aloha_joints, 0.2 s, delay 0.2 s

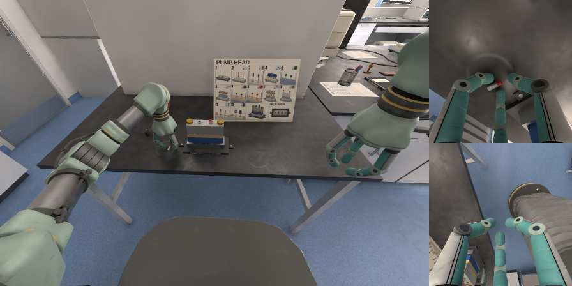R joints 111 62 -81 128 -114 133 60, 345 -290 1039, 0 0 -100, -77 64 0, 21, tips 0 -18 147, 16 10 146, -16 9 147. L joints 65 29 -51 80 116 -140 -96, 578 228 836, 1 0 -100, 99 -15 1, 31, tips 0 24 148, 20 -11 148, -21 -12 148. Torso joints 295. Base. Head 3 45. Camera 106 3 1332, 70 4 -71, 5 -100 0
[1.128, 0.505, -0.890, 1.394, 2.025, -2.452, -1.678, 0.22, 0.000, 0.024, 0.148, 0.020, -0.011, 0.148, -0.021, -0.012, 0.148, 1.931, 1.090, -1.413, 2.227, -1.998, 2.324, 1.050, 0.15, 0.000, -0.018, 0.147, 0.016, 0.010, 0.146, -0.016, 0.009, 0.147, 0.295, 0.000, 0.000, 0.000, 0.053, 0.785]

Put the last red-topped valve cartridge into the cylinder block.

[1.125, 0.503, -0.891, 1.390, 2.025, -2.452, -1.681, 0.16, 0.000, 0.020, 0.149, 0.014, -0.008, 0.147, -0.018, -0.011, 0.148, 1.931, 1.090, -1.413, 2.227, -1.998, 2.324, 1.050, 0.15, 0.000, -0.018, 0.147, 0.016, 0.010, 0.146, -0.016, 0.008, 0.146, 0.295, 0.000, 0.000, 0.000, 0.053, 0.786]
